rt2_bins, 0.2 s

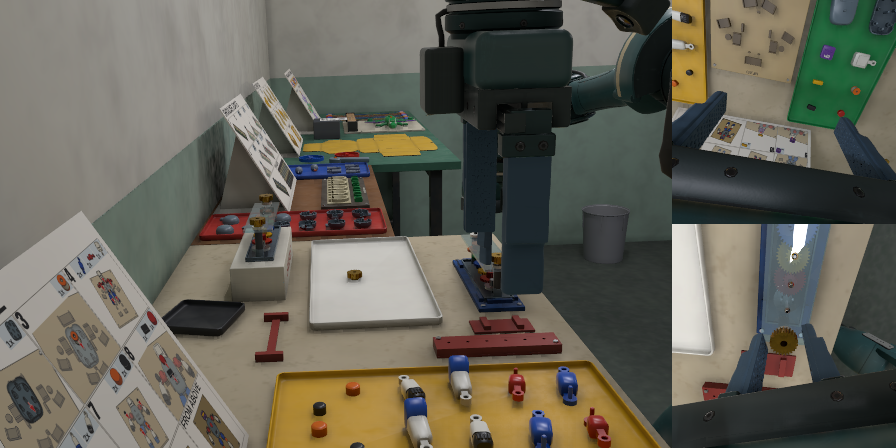R 284 -282 84, 0 0 -100, -93 -37 0, 36. L 426 376 305, 0 0 -100, 0 100 0, 110. Base. Camera 514 790 429, 2 -97 -26, -100 -1 -4

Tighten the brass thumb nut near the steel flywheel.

0 129 128 128 128 128 175 171 128 128 128 128 128 128 0 128 128 128
